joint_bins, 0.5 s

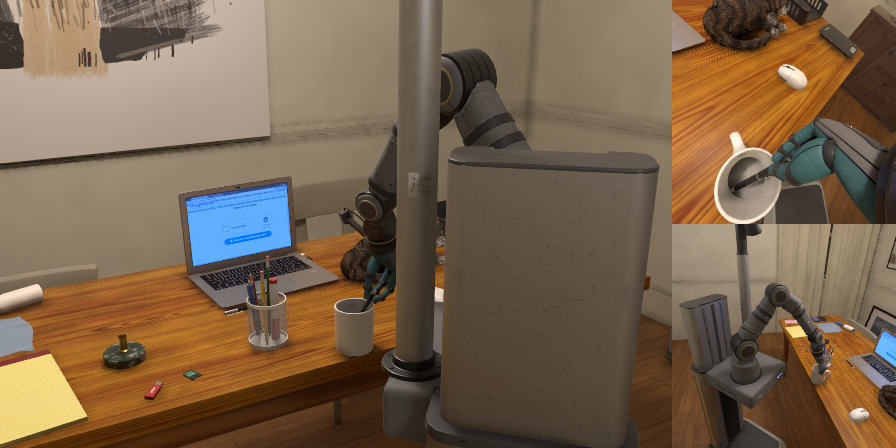R joints -61 29 -8 115 -21 29 115, 326 318 115, -19 39 -90, 72 -56 -40, 2, tips 13 31 105, 17 45 105, 3 48 106. Torso joints 573. Camera -903 6 658, 91 28 -30, 29 -96 -2

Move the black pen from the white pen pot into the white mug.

136 110 130 132 132 139 115 56 128 120 128 128 137 129 128 137 128 128
